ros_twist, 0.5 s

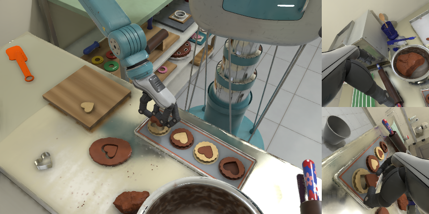R 377 -213 32, 23 -8 -97, 37 93 1, 21, tips 17 22 107, 17 71 108, 6 45 63. L 512 38 407, 0 0 -100, -100 0 0, 96, tips 15 12 123, 21 -106 124, 4 -106 125. Base. Camera 848 -120 640, -65 -12 -75, -21 98 3

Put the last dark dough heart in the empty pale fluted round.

right_twist: {linear: {x: -0.003, y: 0.002, z: -0.016}, angular: {x: 0.12, y: -0.03, z: 0.03}}
right_gripper: {position: 0.005}
right_thumb: {thumb_x: 0.000, thumb_y: 0.000, thumb_z: 0.000}
right_index: {index_x: 0.000, index_y: 0.000, index_z: 0.000}
right_middle: {middle_x: 0.000, middle_y: 0.000, middle_z: 0.000}
left_twist: {linear: {x: 0.000, y: 0.000, z: 0.000}, angular: {x: 0.00, y: 0.00, z: 0.00}}
left_gripper: {position: 0.096}
left_thumb: {thumb_x: 0.000, thumb_y: 0.000, thumb_z: 0.000}
left_index: {index_x: 0.000, index_y: 0.000, index_z: 0.000}
left_middle: {middle_x: 0.000, middle_y: 0.000, middle_z: 0.000}
cmd_vel: {linear: {x: 0.000, y: 0.000}, angular: {z: 0.000}}
